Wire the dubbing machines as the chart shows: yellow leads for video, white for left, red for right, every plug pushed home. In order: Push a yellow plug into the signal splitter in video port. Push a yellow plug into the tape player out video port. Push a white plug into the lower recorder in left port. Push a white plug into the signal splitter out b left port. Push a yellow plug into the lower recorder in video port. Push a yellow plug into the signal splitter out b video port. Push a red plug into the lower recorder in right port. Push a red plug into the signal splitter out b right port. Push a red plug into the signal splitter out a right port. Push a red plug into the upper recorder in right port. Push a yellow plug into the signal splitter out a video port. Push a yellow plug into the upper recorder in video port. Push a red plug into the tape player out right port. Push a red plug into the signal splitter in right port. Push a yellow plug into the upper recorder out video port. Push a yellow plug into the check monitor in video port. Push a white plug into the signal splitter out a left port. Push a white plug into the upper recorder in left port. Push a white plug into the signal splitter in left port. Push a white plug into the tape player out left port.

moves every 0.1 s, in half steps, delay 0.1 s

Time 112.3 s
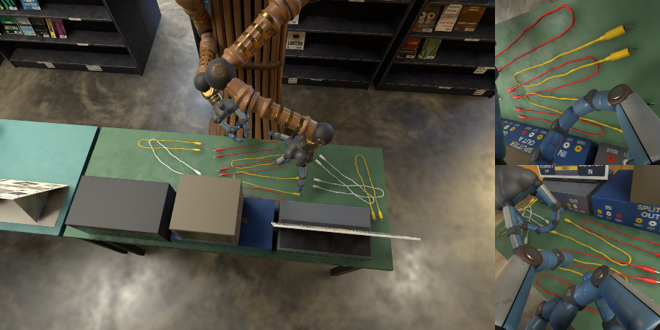C566 R490783409558545432438578499027t500478678i474500614m500525679r466500632e444772559 L534798386459591506582534547000t500506663i636500666m500490663r364500665e474705427

R532508498 L480494508496530513500i496500503r508500505e510498489
R533506496 L480496508496528513500i497500501r506500504e511486483
R530506495 L479498507496528513500i498500501r506500504e511474479
R528506494 L479498505496530512500r505500503
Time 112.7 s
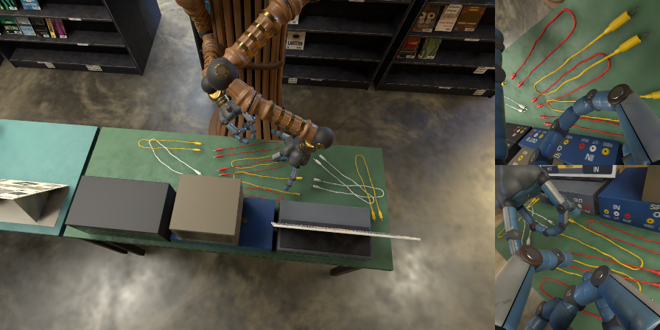C566 R498785408558545432438578499027t500478678i474500614m500525679r466500632e445773558 L529797387452587512586544526000t500506663i629500671m500490663r374500672e475701424

R526506497e492504489 L479496505496530512500i496500502e508500493
R523506498e485506490 L478496509496528513500e509486487
R521504499 L478496509496528513500i496500502e512476481
R521504499 L479498507496528512500i496500502
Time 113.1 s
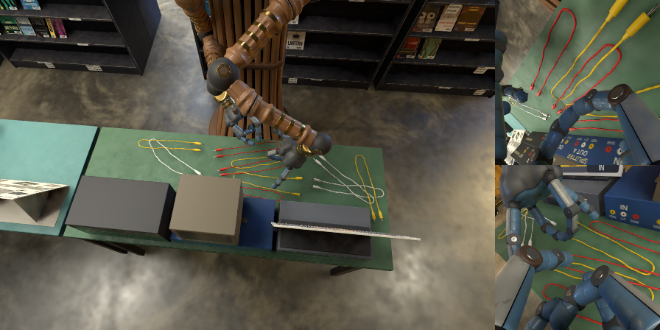C566 R503787406558545432438578499027t500478678i474500614m500525679r466500632e444774556 L523796389447582521585553505000t500506663i625500673m500490663r378500674e477699422

R518504500 L479498505496526512500e504502496
R513504500 L481498506496524512500
R512502499 L487498504497520510500e505496494
R512500499 L491498504499514506500e506488492
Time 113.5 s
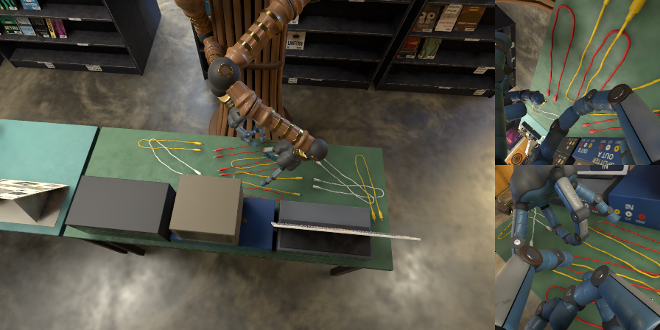C566 R507788406558545432438578499027t500478678i474500614m500525679r466500632e445775554 L518796390445578530579560486000t500506663i621500675m500490663r378500674e477698421

L495498502
L499500502499502502500
hold
R501500503
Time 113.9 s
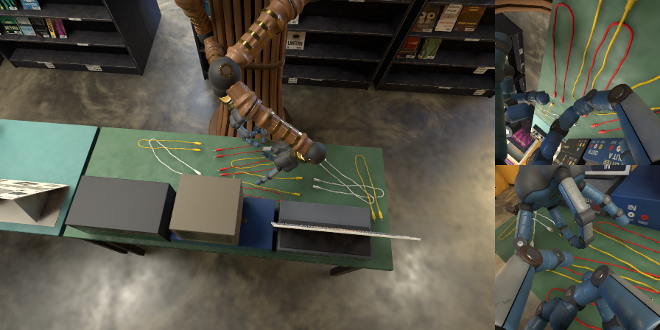C566 R508788405558545432438578499027t500478678i474500614m500525679r466500632e445774554 L517796390445577533575563480000t500506663i621500675m500490663r378500674e478696420

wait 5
R502498501
hold
hold
hold
R501496503 L501494503
R501484503e499490497 L501482503e501482498
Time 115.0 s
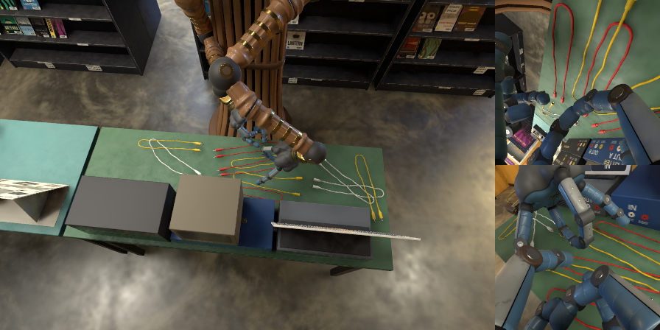C566 R508788405558545432438578499027t500478678i474500614m500525679r466500632e445774554 L517796391445577533575563480000t500506663i621500675m500490663r378500674e478696420

R501468503e497472496 L499468502e501464498
R501454503e500460496 L500454500e501456498
R501446503e503460495 L501446503e498454499
R500450500e501462494 L501450503e498456499
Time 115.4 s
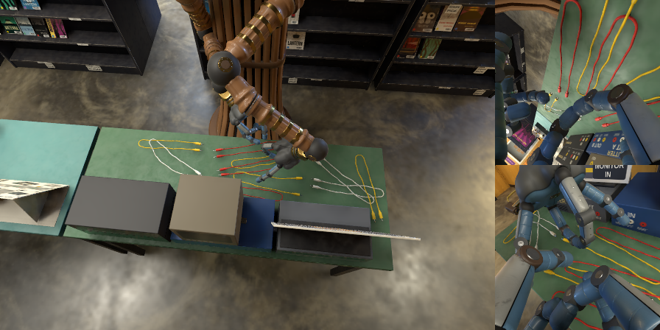C566 R508780406558545432438578499027t500478678i474500614m500525679r466500632e445769554 L517788390445577533575563480000t500506663i621500675m500490663r378500674e478690419

R500456500e500462496 L501456503e500460500
R501460503e499460497 L502460501e503462499
R501460503e498460499 L502460501e503460499
R501462503e498460499 L501462503e503460499
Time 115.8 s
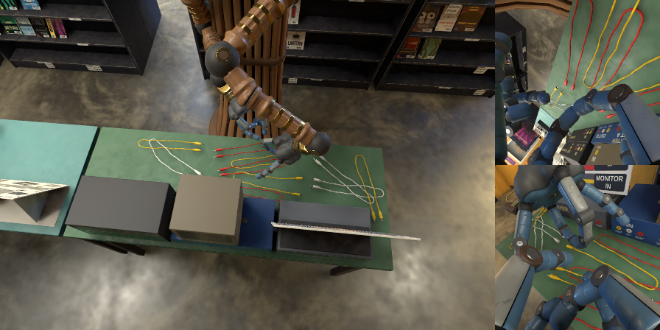C566 R508770405558545432438578499027t500478678i474500614m500525679r466500632e445760553 L517778390445577533575563480000t500506663i621500675m500490663r378500674e478680420

R501472503e498462499 L501472503e504466497
R501486503
hold
L499498502
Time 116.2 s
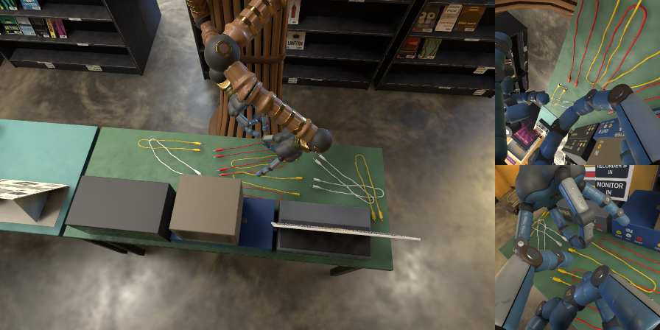C566 R508766406558545432438578499027t500478678i474500614m500525679r466500632e445752554 L517774391445577533575563480000t500506663i621500675m500490663r378500674e478673419

hold
hold
R496500503 L506502501500492496500t500497497i501500500m500505496
R491504504 L513508497502482492500t500502498i507500496m500501497r494500497
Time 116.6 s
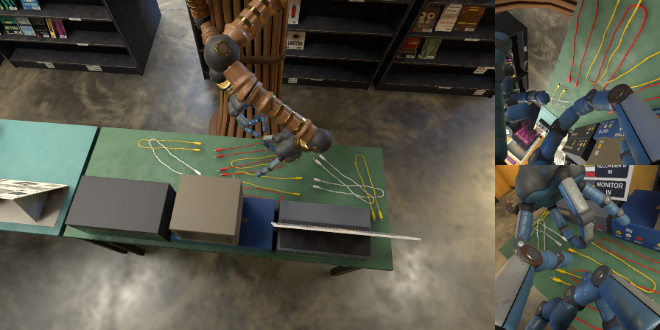C566 R508766406558545432438578499027t500478678i474500614m500525679r466500632e445752554 L517773390445577532576562481000t500506663i621500675m500490663r378500674e478674419

R488506505 L518512496504476491500t500511500i516500490m500493499r484500490
R487506504 L521516495505472489500t500514500i520500486m500487500r481500488
R487506504502500501500 L521516495504472487500t500513501i516500489r484500488
R485506504 L519514494504472487500i511500491r489500491e504494496
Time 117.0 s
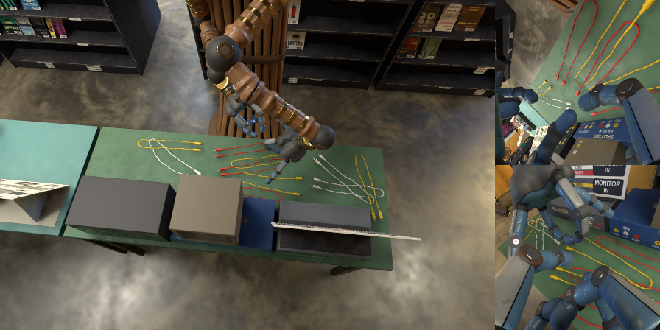C566 R505767406558545432438578499027t500478678i474500614m500525679r466500632e444752555 L521777389446580525583556499015t500518662i638500664m500482662r362500664e479674419

R484506505 L519514494504470488500m500497501
R483506507501500498500 L520514492504470488500t500501500
R479508507 L521516495504472487500i501500499
R479508507503500499500 L519514494504472487500
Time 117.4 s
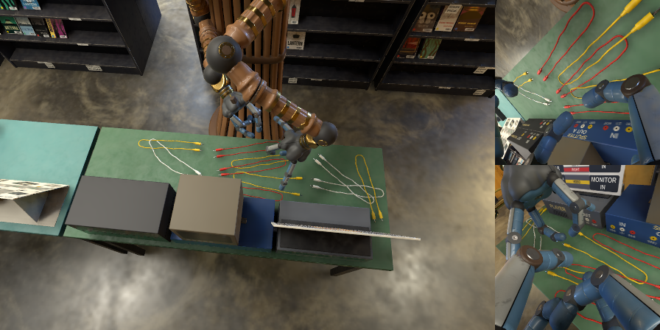C566 R502769407558545432438579500027t500478678i474500614m500525679r466500632e443751556 L525781386449584516585548520025t500522663i646500657m500478663r354500658e480673418

R479510507 L517514493504472487500e499494497
R481510506502500501500 L518514491504472488500
R479508505 L520516492504472488500
R479506505 L521516495504472487500
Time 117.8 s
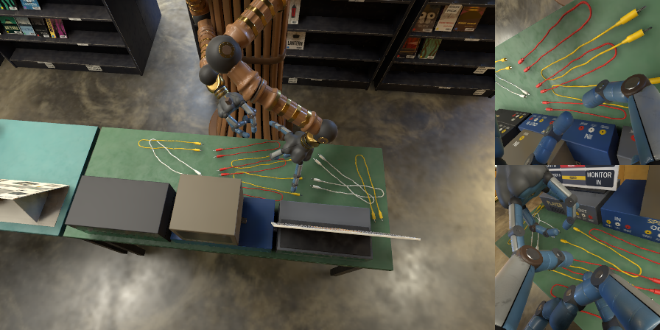C566 R497771408558546433438579501027t500478678i474500614m500525679r466500632e442751558 L530784384454588509583539540025t500523663i646500657m500478663r354500658e480672417

R478510504502502501500 L518516496504472487500
R479510505 L519514494504472487500e497494501
R479510507503500499500 L519514494504472487500
R478508509 L519516494504470488500
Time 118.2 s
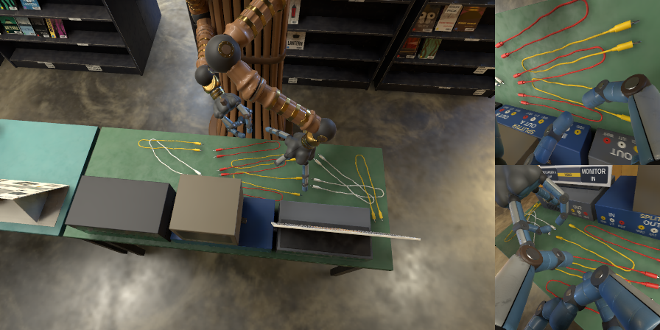C566 R492773409557547433438579503027t500478678i474500614m500525679r466500632e442750559 L534788382461592503575529559025t500523663i646500657m500478663r354500657e479672418

R478508509 L519516494504472488500
R480508508502500501500 L521514493504472487500
R480508508 L520516492504472487500e496496503
R481508506 L518518491504472487500
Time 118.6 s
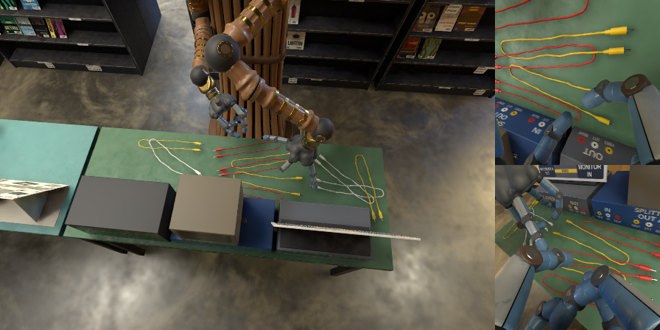C566 R487775410558548434438579503027t500478678i474500614m500525679r466500632e441750561 L539792380470595499562520576025t500523663i646500657m500478663r354500657e479672418

R483510507502500501500 L520516492504472487500
R483508507503500499500 L521516495504472487500
R485506504 L521516495502472487500e499500502
R486506502 L520514492502472487500
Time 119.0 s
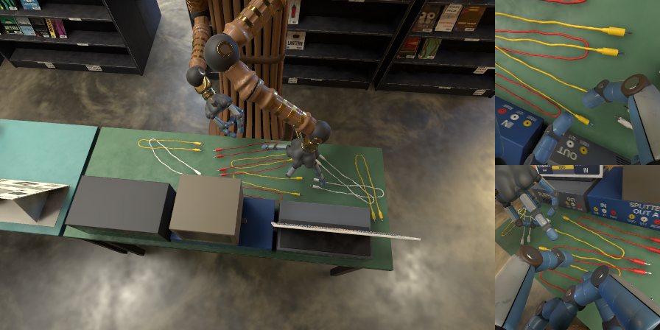C566 R483778411558549435439579504027t500478678i474500614m500525679r466500632e440749562 L543796378480598497546512588025t500523663i646500657m500478663r354500657e478672419

R487506504 L520514492504472487500
R487504504502500501500 L520516492506472487500
R487502504 L520516492504470487500
R489504504 L518516491504472487500
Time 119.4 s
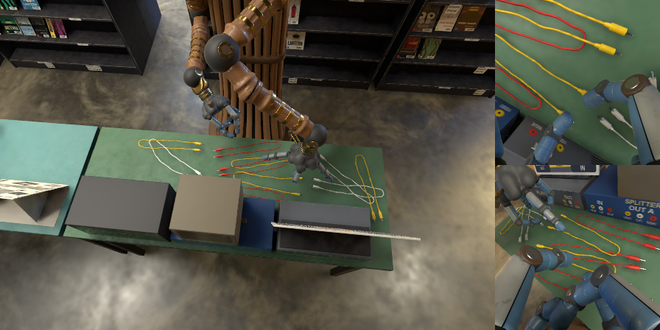C566 R479779412558549435439579505027t500478678i474500614m500525679r466500632e440748562 L548800376489599497526505597025t500523663i646500657m500478663r354500657e479673419

R491504504 L516514495504474488500e504502497
R491504504 L513512496503478490500
R491504504 L511510496502482492500
R494504504502500501500 L511506496501486494500
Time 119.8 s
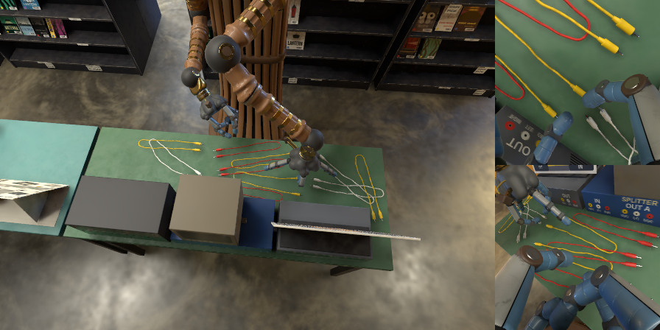C566 R477780412558549435439579505027t500478678i474500614m500525679r466500632e439748562 L552804374498600499507501600025t500523663i646500657m500478663r354500657e479673419

R496502503 L505502498502492496500
hold
hold
hold
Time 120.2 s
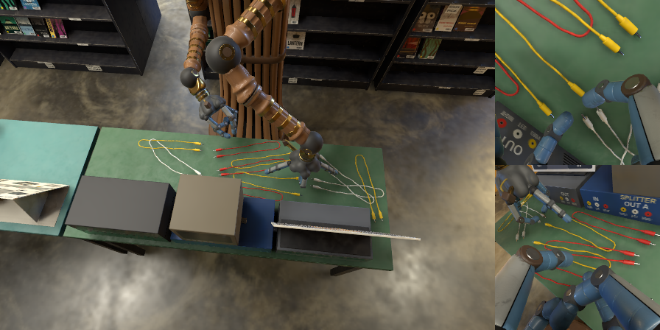C566 R476781412558550435438579506027t500478678i474500614m500525679r466500632e439748562 L553804374500600500502500600025t500523663i646500657m500478663r354500657e479674419

Le497512505
Le489536521
Le485554535
Le487560538
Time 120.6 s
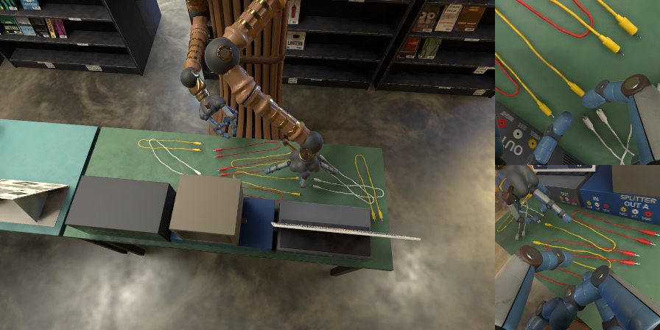C566 R476781412558550435438578506027t500478678i474500614m500525679r466500632e439749562 L553804374500600501502499600025t500523663i646500657m500478663r354500657e478678421

Le492560538
Le495562538
L504500502e498562539
Le503562539
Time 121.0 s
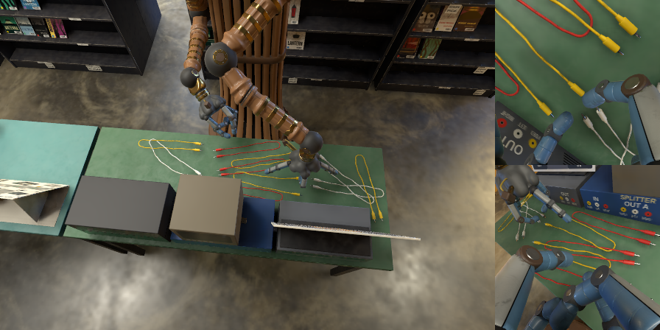C566 R476781413558550435438578506027t500478678i474500614m500525679r466500632e439748562 L552804374501600501502499600025t500523663i646500657m500478663r354500657e475691430

Le505560538
Le508560538
Le513558538
L502500501e517558538
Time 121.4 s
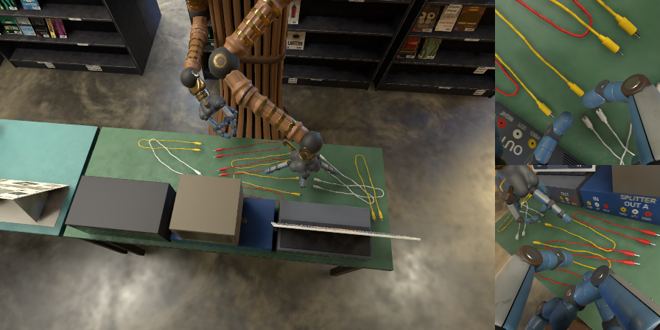C566 R476781413558550435438578506027t500478678i474500614m500525679r466500632e439749562 L553804374501600501502499600025t500523663i646500657m500478663r354500657e476704439

Le520558537
Le522558536
Le527556536
Le530554533
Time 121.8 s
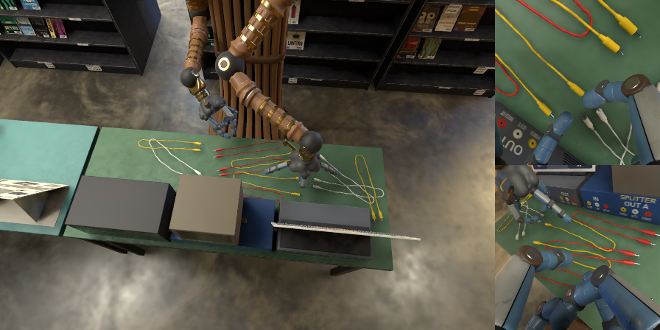C566 R476781412558550435438578506027t500478678i474500614m500525679r466500632e439748562 L553804374501600501502499600025t500523663i646500657m500478663r354500657e480717447

Le533552532
Le536550531
Le538548530
Le539548529
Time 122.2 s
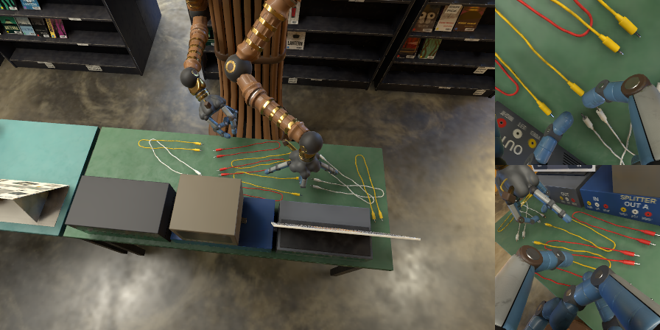C566 R476781412558550435438578506027t500478678i474500614m500525679r466500632e439748562 L553804374501600501502499600025t500523663i646500657m500478663r354500657e487728455

Le542546528
Le545542527
Le546540525
Le547538523
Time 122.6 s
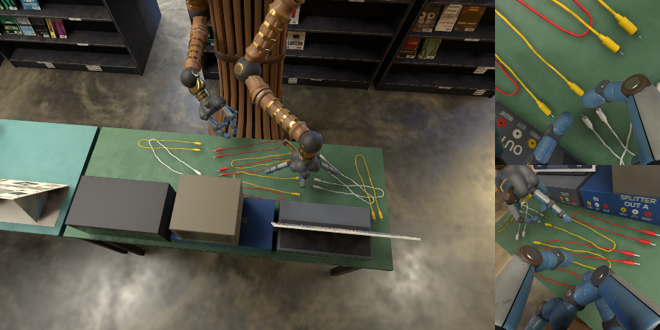C566 R476781412558550435438578506027t500478678i474500614m500525679r466500632e439748562 L553804374501600501502499600025t500523663i646500657m500478663r354500657e496738462

Le549536522
Le550532521
Le547528517
hold
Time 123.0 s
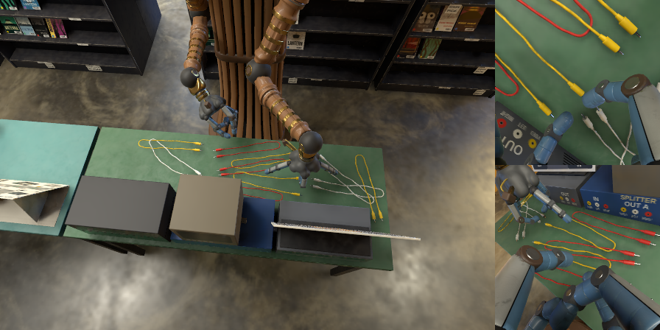C566 R476781412558550435438578506027t500478678i474500614m500525679r466500632e439748562 L553804374501600501502499600025t500523663i646500657m500478663r354500657e507746467

hold
hold
hold
Le520512505
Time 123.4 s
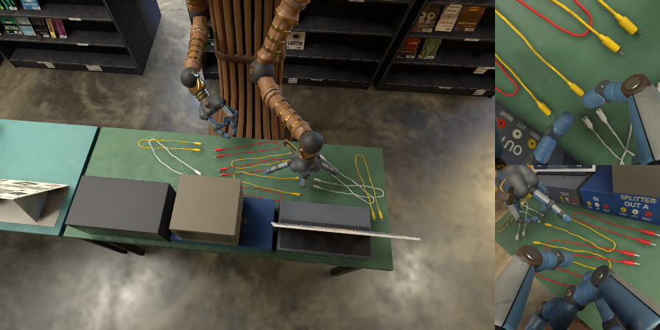C566 R476781412558550435438578506027t500478678i474500614m500525679r466500632e439748562 L553804374500600500502500600025t500523663i646500657m500478663r354500657e510748468

Le543522513
Le553524515
Le554522513
Le552520513
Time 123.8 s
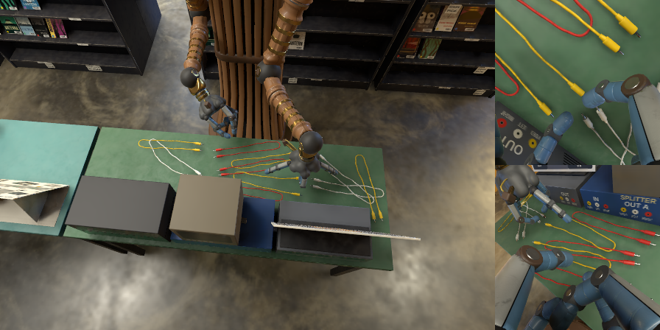C566 R476781413558550435438578506027t500478678i474500614m500525679r466500632e439748562 L553804374501600500502500600025t500523663i646500657m500478663r354500657e517752470

Le548516511
Le546514507
Le541512507
Le538510505
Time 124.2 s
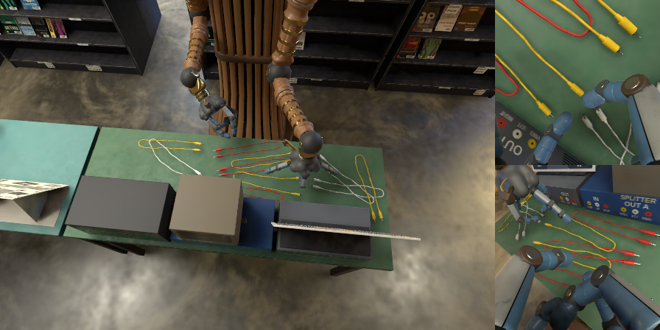C566 R476781412558550435438578506027t500478678i474500614m500525679r466500632e439748562 L553804374501600501502499600025t500523663i646500657m500478663r354500657e528756473

Le536508504
hold
hold
hold
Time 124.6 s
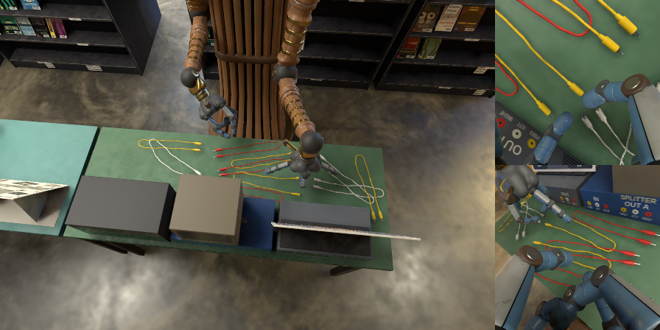C566 R476781412558550435438578506027t500478678i474500614m500525679r466500632e439748562 L553804374501600500502500600025t500523663i646500657m500478663r354500657e535758474

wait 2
L500498500
L501496498
L499494497498500499500e508502497
L499494497
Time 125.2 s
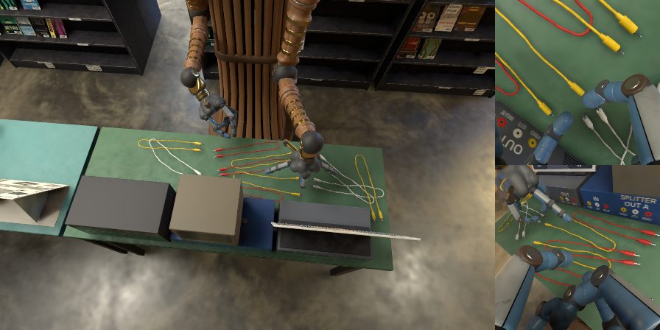C566 R476781412558550435438578506027t500478678i474500614m500525679r466500632e439748562 L553804373500600500502500600025t500523663i646500657m500478663r354500657e535757473

L502494496497500501500
L501492494e505498494
L501492494
L502492492498500499500e508500493
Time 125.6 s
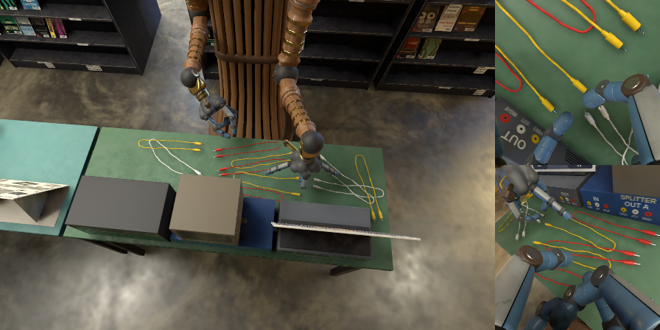C566 R476781412558550435438578506027t500478678i474500614m500525679r466500632e439748562 L553803372500600499502501600025t500523663i646500657m500478663r354500657e537758473

L500490491
L502490492497500501500e512500495
L500490491496500500500
L502492492e512500495
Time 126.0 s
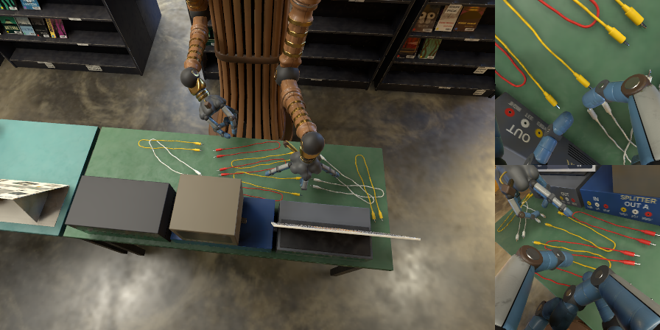C566 R476781412558550435438578506027t500478678i474500614m500525679r466500632e439748562 L553801370500600498502502600025t500523663i646500657m500478663r354500657e538757471

L500490491497500501500
L504490491497500501500e513500493
L503488490496500500500e517500493
L502490492e516500495
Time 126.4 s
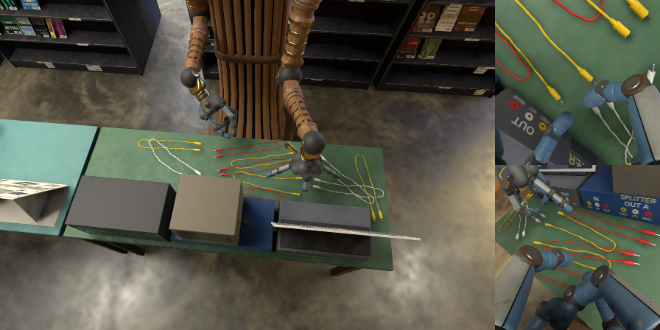C566 R476781412558550435438578506027t500478678i474500614m500525679r466500632e439748562 L553799367500600496502504600025t500523663i646500657m500478663r354500657e541757470

L501490494
L504492493498500499500e514500494
L502492492
L503494495497500501500e518500496
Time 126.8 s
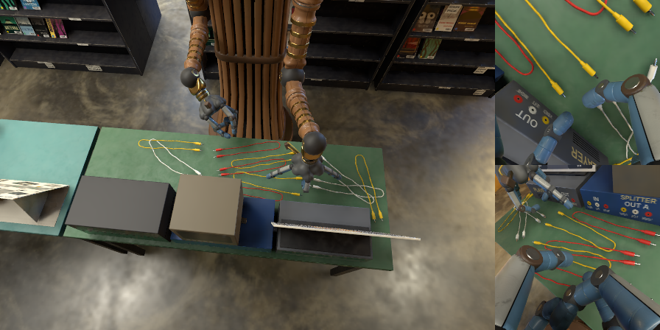C566 R476781412558550435438578506027t500478678i474500614m500525679r466500632e439748562 L554797365501600494502506600025t500523663i646500657m500478663r354500657e544757469

L500492496
L505494498498500499500e519500498
hold
L504498502e519502498
